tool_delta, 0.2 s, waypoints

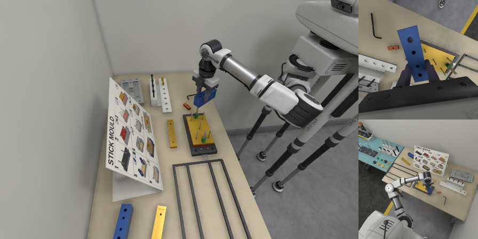R 135 525 625, 1 100 0, 68 0 -74, 35. Base. Camera 1564, 4 74 67, 100 -5 0

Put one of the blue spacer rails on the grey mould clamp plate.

R483464525500499532467 B500500500
